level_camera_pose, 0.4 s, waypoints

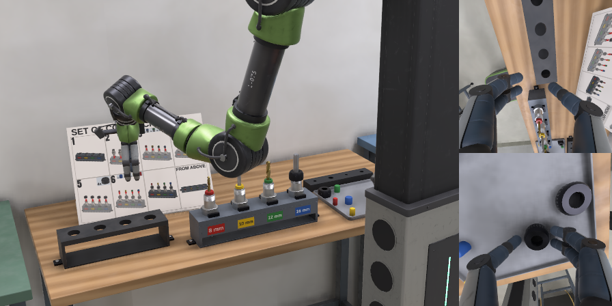R 477 841 1892, 0 100 0, 99 0 13, 46, tips 0 -32 145, 12 32 146, -12 31 146. L -277 633 1602, 0 100 0, -14 1 99, 41, tips 0 29 145, 12 -28 147, -12 -29 147. Base. Camera 1690, -1 35 94, 100 3 0
R619710723500600500599500513046t500500500i500500500m500500500 L431658650500600500486501599041t500500500i500500500m500500500 B500500500

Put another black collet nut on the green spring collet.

R619711723501600500599499513042t500503500i500496500m500496500 L431658650501600500486501599041m500499500
